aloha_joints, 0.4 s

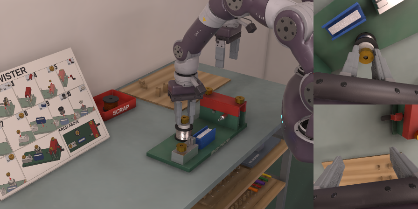R joints 34 19 11 116 0 33 -14, 345 -379 173, 0 0 -100, 34 94 0, 94. L joints -36 39 27 75 1 39 -27, 433 -81 79, 0 -1 -100, 88 47 0, 29. Torso joints 691. Base. Camera 194 1313 790, 21 -88 -43, -97 -23 2
[-0.624, 0.681, 0.468, 1.307, 0.010, 0.679, -0.469, 0.31, 0.587, 0.336, 0.189, 2.033, -0.001, 0.579, -0.236, 1.00, 0.691, 0.000, 0.000, 0.000]

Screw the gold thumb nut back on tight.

[-0.624, 0.685, 0.466, 1.301, 0.013, 0.687, -1.120, 0.27, 0.588, 0.336, 0.189, 2.033, 0.000, 0.579, -0.237, 1.00, 0.691, 0.000, 0.000, 0.000]
